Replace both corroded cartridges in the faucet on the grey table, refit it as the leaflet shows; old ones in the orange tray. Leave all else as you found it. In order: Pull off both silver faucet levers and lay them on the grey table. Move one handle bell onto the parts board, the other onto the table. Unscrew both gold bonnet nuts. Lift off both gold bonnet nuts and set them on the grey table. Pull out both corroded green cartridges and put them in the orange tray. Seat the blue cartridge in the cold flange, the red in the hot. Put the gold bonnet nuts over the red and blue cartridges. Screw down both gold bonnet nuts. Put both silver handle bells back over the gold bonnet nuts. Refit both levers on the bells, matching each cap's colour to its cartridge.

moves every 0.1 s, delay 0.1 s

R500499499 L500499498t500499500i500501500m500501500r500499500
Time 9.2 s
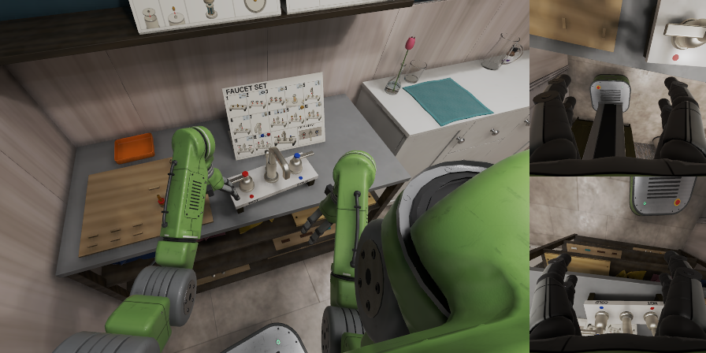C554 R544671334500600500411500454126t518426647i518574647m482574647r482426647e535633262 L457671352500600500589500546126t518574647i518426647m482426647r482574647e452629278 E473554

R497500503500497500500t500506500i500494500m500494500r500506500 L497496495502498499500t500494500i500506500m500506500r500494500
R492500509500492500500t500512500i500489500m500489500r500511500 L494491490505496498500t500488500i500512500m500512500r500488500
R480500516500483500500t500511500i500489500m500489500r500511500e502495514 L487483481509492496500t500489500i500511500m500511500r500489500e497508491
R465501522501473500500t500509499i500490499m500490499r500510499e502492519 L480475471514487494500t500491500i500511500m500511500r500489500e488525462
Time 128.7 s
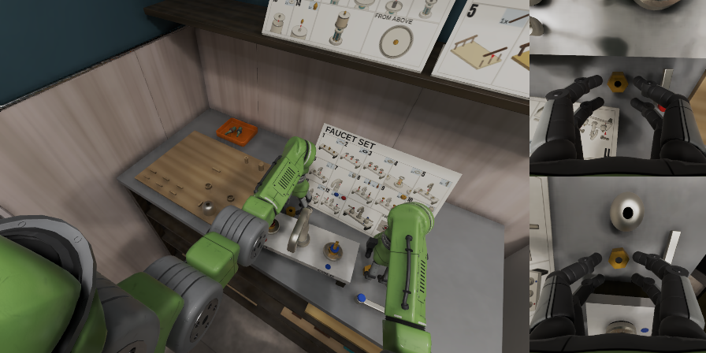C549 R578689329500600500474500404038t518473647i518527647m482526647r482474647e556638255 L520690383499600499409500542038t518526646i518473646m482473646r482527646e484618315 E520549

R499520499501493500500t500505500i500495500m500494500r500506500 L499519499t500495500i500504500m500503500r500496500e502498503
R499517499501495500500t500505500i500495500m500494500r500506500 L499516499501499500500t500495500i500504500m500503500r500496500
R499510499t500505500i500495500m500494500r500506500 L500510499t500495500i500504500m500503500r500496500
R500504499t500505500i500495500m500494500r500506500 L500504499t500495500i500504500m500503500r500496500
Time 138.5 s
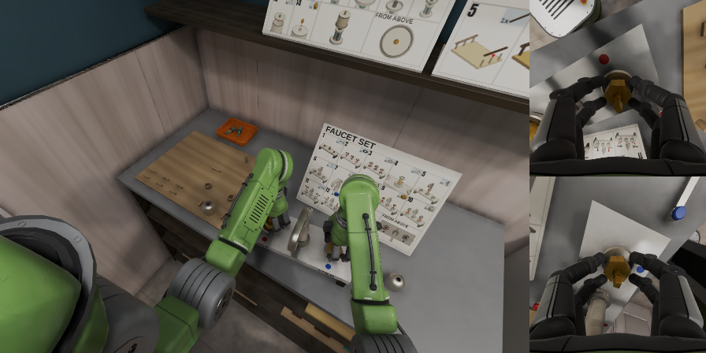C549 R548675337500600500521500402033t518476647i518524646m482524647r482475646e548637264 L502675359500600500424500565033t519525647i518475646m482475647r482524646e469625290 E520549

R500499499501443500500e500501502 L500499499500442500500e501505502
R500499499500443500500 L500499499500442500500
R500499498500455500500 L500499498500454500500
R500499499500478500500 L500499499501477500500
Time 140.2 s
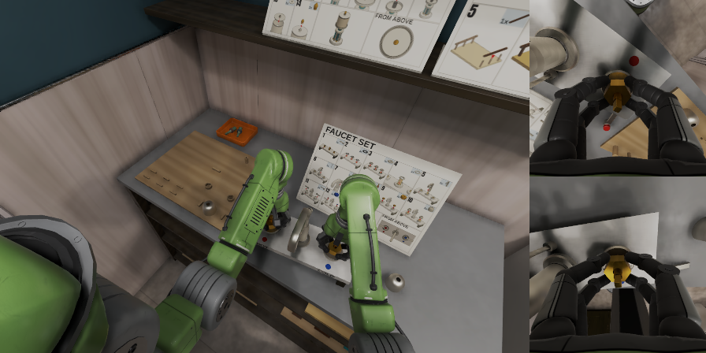C549 R548676337500600500585500448018t518483647i518517647m482517647r482483646e548639265 L502676359500600500401500488018t519515647i518482647m482483647r482517647e469628290 E520549

Rt500502500m500498500r500501500 Lt500497499i500502500m500503499r500499500
Rt500507498i500493498m500493497r500506498 Lt500492497i500508497m500509496r500493497
R500500499501501500500t500511496i500487495m500488494r500511495 L500499499500501500500t500487495i500513494m500515494r500487494
R500499499501509500500r500512495 L500499499500508500500t500489496i500511495m500513495r500488495
R500499499500520500500m500488495 L500499499500518500500r500489496
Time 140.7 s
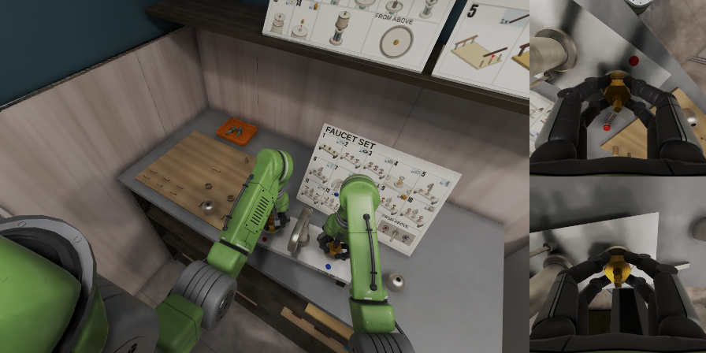C549 R548676337500600500585500447016t518484647i518516647m482515647r482484646e548639265 L502676359500600500401500489014t519514647i518484646m482484646r482516646e469628290 E520549

R500499499500536500500r500510496 L500499499500534500500i500511496
R500499499500549500500 L500499499500547500500t499491497
R500499499500556500500 L500499499500553500500t499491496i500513495m500513495
R500499499500557500500t500510496i500486495m500486494r500513495 L500499499500553500500t499489496i500514495m500515495r500487495
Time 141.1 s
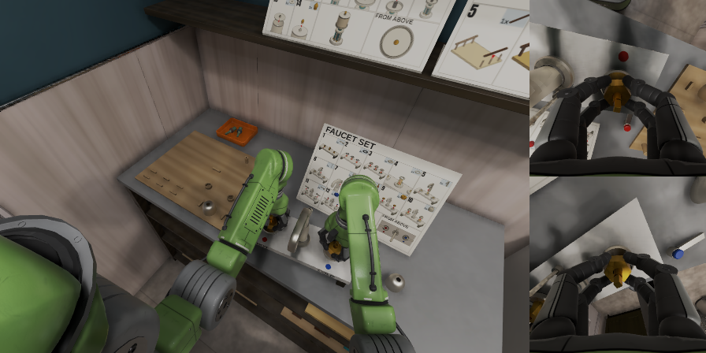C549 R548676337500600500541500409015t519484647i518515646m482515646r482485646e548637264 L502676359500600500410500543014t519513647i518483646m482484646r482515646e469626290 E520549

R500499498500557500500t500511495i500485494m500484493r500514494 L500499499500554500500t500488495i500516494m500516494r500485494
R500499498500557500500t500512495i500484493m500483493r500515494 L500499498500554500500i500517493m500517493
R500499499500557500500i500485494e500496500 L500499498500554500500e500489499
R500498498500557500500m500484494 L500499498500554500500t499488495r500484494
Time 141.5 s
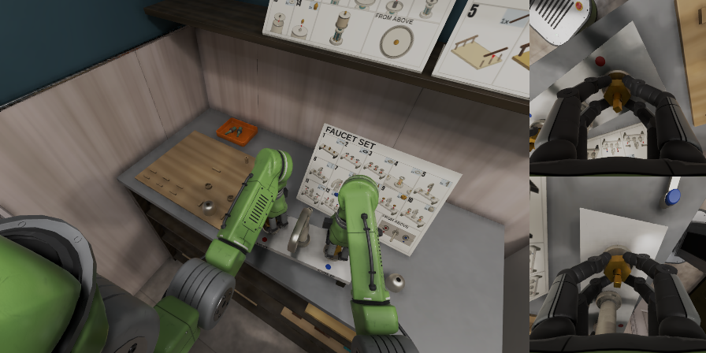C549 R548676337500600500458500409015t519484646i518515646m482514646r482485646e548634263 L502676359500600500468500595013t519513647i518484646m482485646r482515646e469622289 E520549

R500498498500557500500 L500499498500554500500
R500499498500557500500 L500499498500554500500
R500499498500557500500 L500499498500554500500
R500499498500557500500 L500499498500554500500
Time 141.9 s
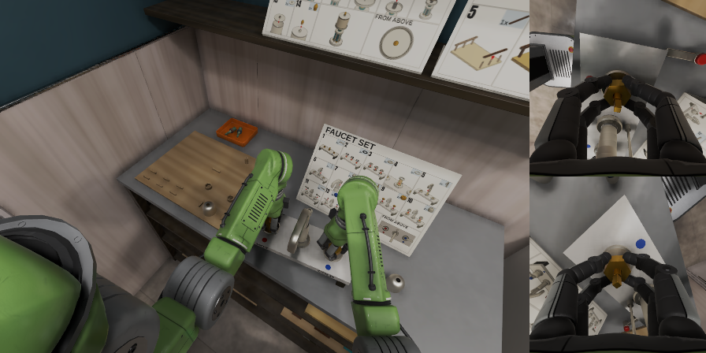C549 R548676337500600500404500471015t519484646i518515646m482514646r482485646e548632262 L502676359500600500546500589013t519513647i518484646m482485646r482515646e469619289 E520549

R500499498500557500500 L500499498500553500500
R500499497500554500500e500496500 L499499498500550500500
R500499497500534500500 L499499498500532500500
R500499498500512500500
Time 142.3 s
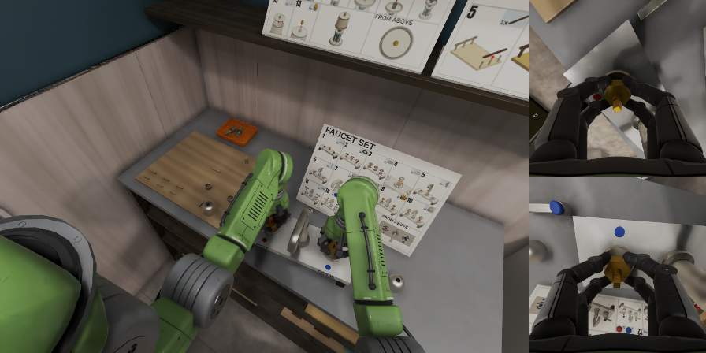C549 R548677337500600500412500548015t519484646i518515646m482515647r482485646e548630261 L502677358500600500594500535013t519513647i518484646m482485646r482515646e469616288 E520549

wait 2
Rt500506498i500492497m500492497r500508497 Lt500494498i500508497m500508497r500492497
Rt500499500i500499500m500499500r500501500 Lt500499500i500501500m500501500r500499500
Ri500501500m500501500r500499500 Lt500501500i500499500m500499500r500501500
Rt500498500i500501500m500501500r500498500 Lt500501500i500498500m500498500r500501500
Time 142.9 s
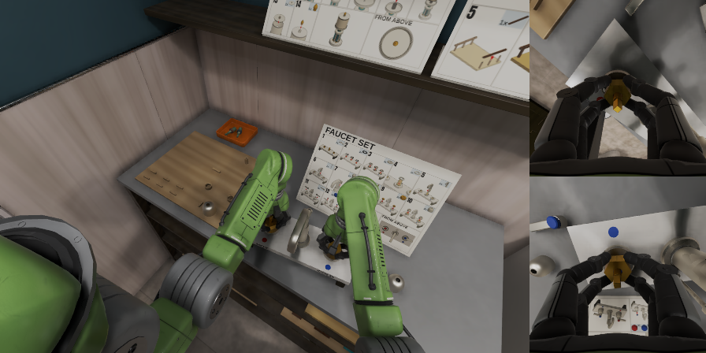C549 R548676337500600500414500552018t519483647i518517647m482516647r482484646e548630262 L502676359500600500595500531016t519515647i518483647m482484647r482517647e469616289 E520549

Rt500498500i500502500m500502500r500498500 Lt500502500i500498500m500498500r500501500
R499499498500498500500t500497500i500502500m500502500r500498500 L500499499500498500500t500502500i500497500m500497500r500502500
R500499498500490500500t500494500i500507500m500508499r500493500 L500499499500490500500t499510499i500492500m500492500r500508500
R500499499500480500500m500508499 L500499499501480500500t499510499i500494500m500494500r500508500
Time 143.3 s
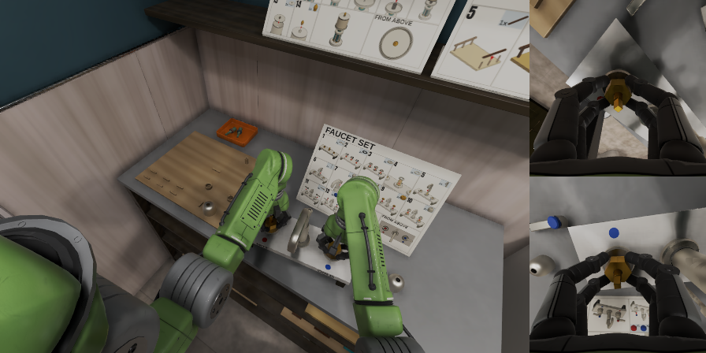C549 R548676337500600500413500549023t519480647i518519647m482519647r482481646e548630262 L502676359500600500594500533022t519518648i518480647m482481647r482519647e469616289 E520549

R500500499500464500500m500505500 L500499499501464500500t499506499i500497500r500504500
R500499500500450500500 L500500499500449500500t500501500
R500499499500444500500 L500499499500443500500t500499500m500499500
R500499499500443500500 L500499499500442500500t500499500
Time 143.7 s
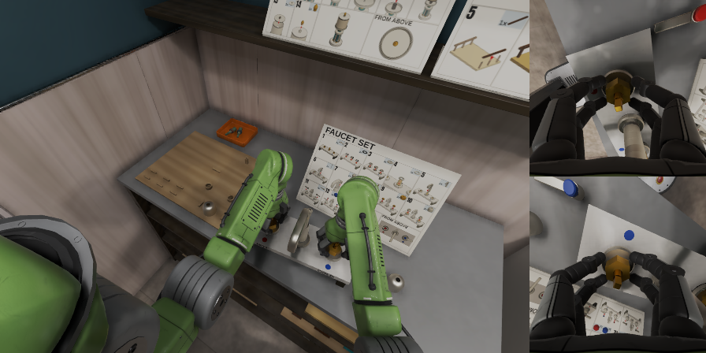C549 R548676337500600500400500492033t519476647i518524647m482525647r482476646e548631262 L502676359500600500559500581034t519526647i518476647m482476647r482525647e469619289 E520549

R500499499500442500500e500503503 L500499499500442500500t500499500e501505502
R499500499500442500500 L500500499500442500500
R500499499501443500500 L500500499500442500500
R500499499501443500500 L500499499500442500500
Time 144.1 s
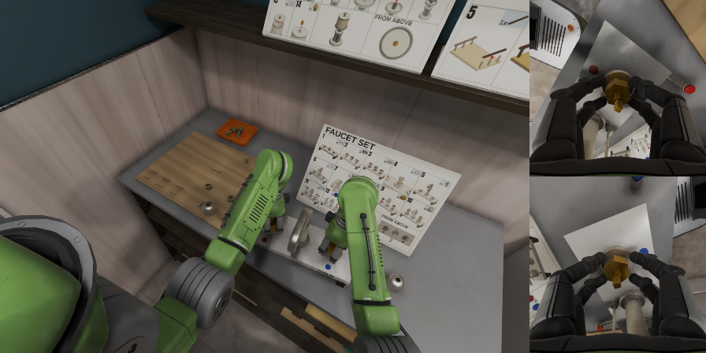C549 R548676337500600500441500420033t519476647i518525647m482525647r482476646e548633263 L502676359500600500477500597033t519525647i518476647m482475647r482525647e469622289 E520549

R500499499500442500500 L500499499500441500500
R500500499500442500500 L500500499500442500500
R500499499500443500500 L500499499500442500500
R500499499500443500500 L500499499500442500500
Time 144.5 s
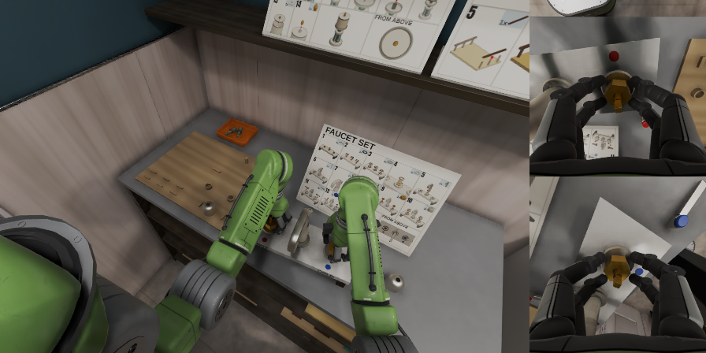C549 R548677337500600500522500402033t519476647i518525647m482525647r482476646e548636263 L502676359500600500411500546033t519524647i518476647m482475647r482525647e469626290 E520549

R500499499500443500500 L499499499501442500500
R500500499500447500500 L500499499501446500500e501504501
R500499499500466500500 L500500499500466500500
Re499507502
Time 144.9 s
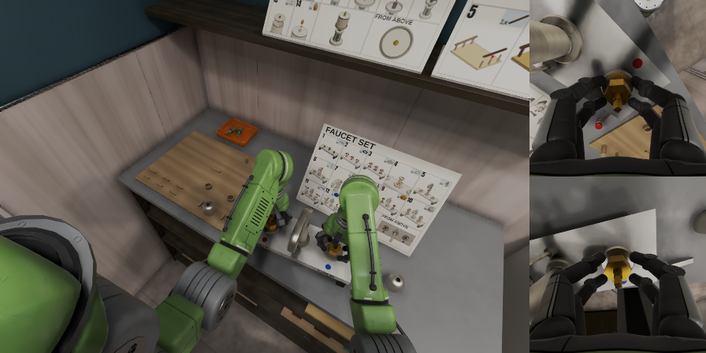C549 R548676337500600499585500447033t519476647i518525647m482525647r482476646e548637264 L502676359500600500405500468033t519524647i518476647m482475647r482525647e469629290 E520549

R500499499501498500500 L500499499500498500500
hold
hold
hold
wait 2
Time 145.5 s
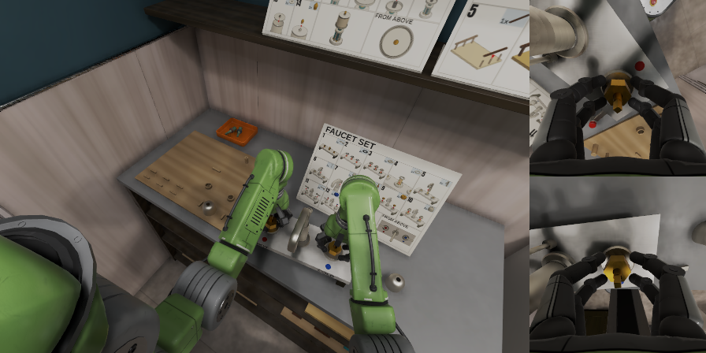C549 R548676337500600500587500451033t519476647i518525647m482525647r482476646e548638264 L502676359500600500407500463033t519524647i518476647m482475647r482525647e469628290 E520549

R499498499
hold
R500499498
hold
hold
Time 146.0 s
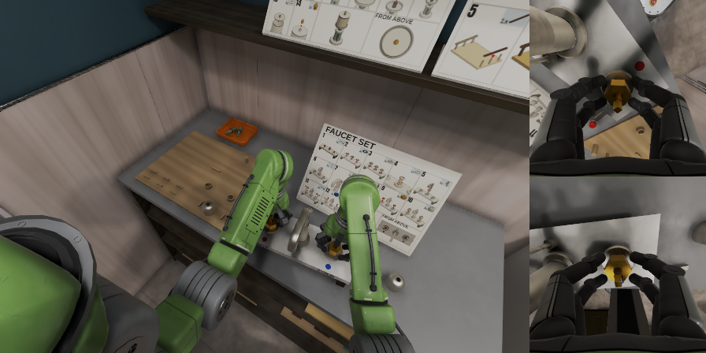C549 R548675337500600500587500451033t519476647i518525647m482525647r482476646e548638264 L502676359500600500407500463033t519524647i518476647m482475647r482525647e469628290 E520549

R500500499500501500500t499505500i500495500m500494500r500505500 L499499499500501500500t500495500i500505500m500505500r500495500
R500500499500503500500 L499499499500502500500
Rt500505500i500495500m500494500r500505500 Lt500495500i500505500m500505500r500495500
Rt500505500i500495500m500494500r500505500 L500499499500501500500t500495500i500505500m500505500r500494500
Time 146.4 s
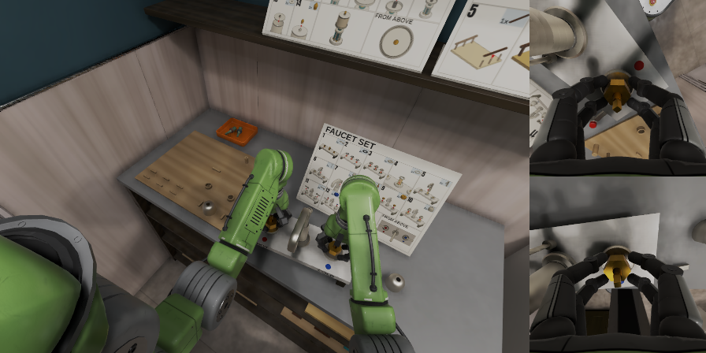C549 R548676337500600500586500449024t518480647i518521647m482520647r482480646e548638264 L502676359500600500406500465025t519520647i518480647m482479647r482521647e469628290 E520549

Rt500505500i500495500m500494500r500505500 Lt500495500i500505500m500505500r500495500
Rt500499500i500495500m500494500r500505500 Lt500495500i500505500m500505500r500494500
Rt500499500i500499500m500499500r500505500 Lt500499500i500500499m500501500r500494500
Rt500505498i500495498m500495498r500504498 Lt500497499i500505498m500505498r500495498
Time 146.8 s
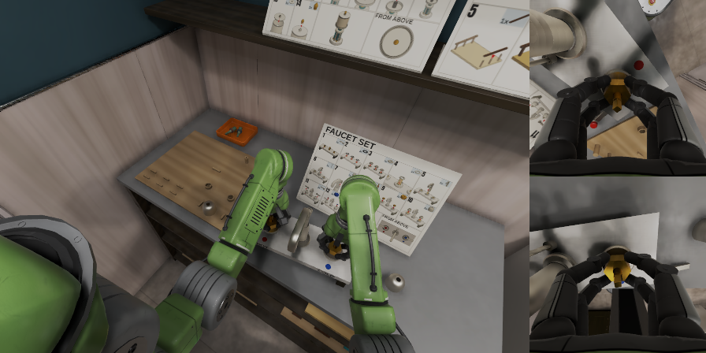C549 R548676337500600500586500449020t518481647i518517647m482516648r482484647e548638264 L502675359500600500406500466018t519516647i518482647m482483647r482516648e469628290 E520549

Rt500510497i500490496m500490496r500509496 Lt500492496i500512495m500512495r500489495
R500500499500501500500t500511496i500488495m500487495r500511495 L500500499500501500500i500514495m500514494r500488494
R500499499500509500500r500511496 L500499499500509500500m500513495r500489495
R500499499500520500500 L500499499500520500500i500512496m500512496
R500499499500536500500i500488496m500488495r500511496 L500499499500536500500
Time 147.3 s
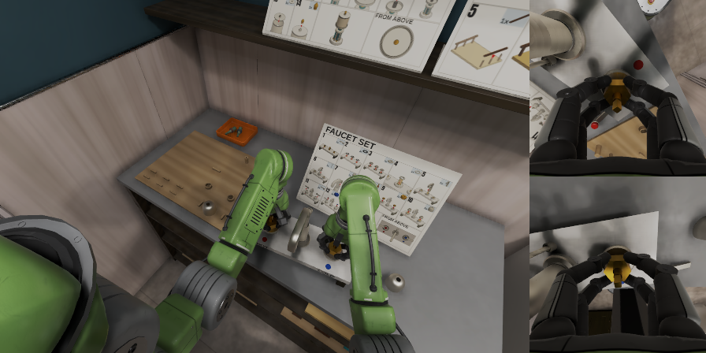C549 R548676337500600500583500444016t519484646i518516646m482514647r482485646e548638264 L502676359500600500404500471015t519514646i518484646m482484646r482515646e469628290 E520549

R500499499500549500500m500487495 L500499499500550500500m500511496
R500499499500555500500t500510496i500487495r500512495e500496499 L500499499500557500500t500492497m500512495r500488495
R500499499500557500500t500511496i500486495m500485494r500514495 L500499498500558500500t500491497i500514495m500514495r500486495
R501499499500557500500t500513496i500484494m500484493r500515494 L500499498500558500500t500490496i500516494m500515494r500484493
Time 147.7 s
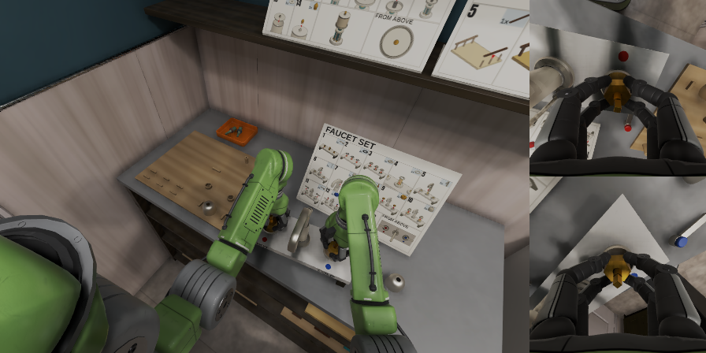C549 R548676337500600500522500402016t519484646i518515646m482514647r482485646e548636263 L502676359500600500411500546015t519514646i518484646m482484646r482515646e469625290 E520549

R501499498500557500500 L500499498500558500500i500517494m500516494r500483493
R501499498500557500500t500512495e500497500 L500499498500558500500
R501499498500557500500r500515494 L500499498500558500500
R501499498500557500500 L499499498500558500500t499490496
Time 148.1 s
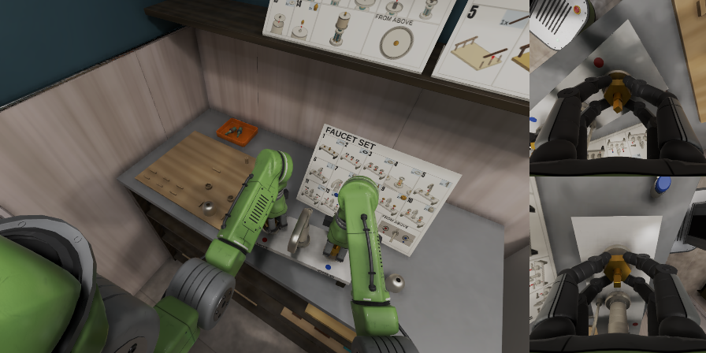C549 R548676337500600500450500413015t519484647i518515646m482514646r482485646e548635263 L502676359500600500467500594014t519514646i518484646m482485646r482515646e469623289 E520549

R501499497500557500500 L499499498501558500500
R500499497500557500500 L499499498501558500500
R500499497500557500500 L499499498500558500500
R500499497500557500500 L499499499500558500500
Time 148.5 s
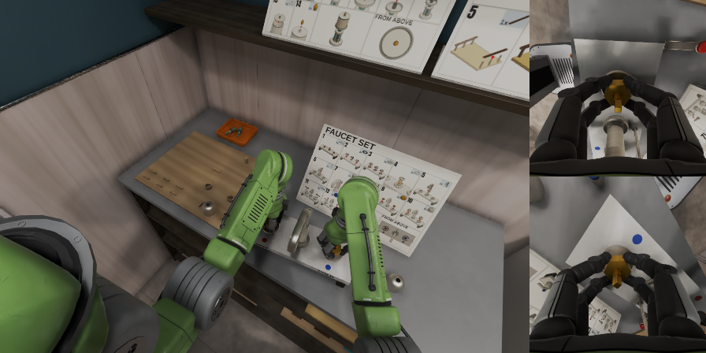C549 R548676337500600500402500480015t519484646i518515646m482514647r482485646e548632262 L502677358500600500549500587014t519514646i518485646m482485646r482515646e469620288 E520549

R500499497500553500500 L499499499500554500500
R500499497500534500500 L499499498500534500500
L500499499500513500500
hold
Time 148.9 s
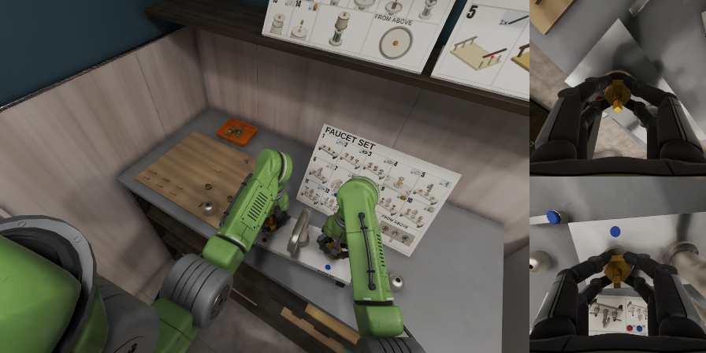C549 R548677337500600500413500549015t519484646i518515647m482514647r482485646e548629261 L502677358500600500594500533014t519514646i518485646m482485646r482515646e468617288 E520549

hold
Rt499509497i500488495m500487495r500511496 Lt500492497i500512495m500512495r500487495
Rt500503499i500496499m500496499r500504499 L499499498500499500500t500497499i500504499m500504499r500496499
Rt500499500i500501500m500501500r500499500 Lt500501500i500499500m500499500r500501500
Rt500499500i500501500m500501500r500499500 Lt500501500i500499500m500499500r500501500
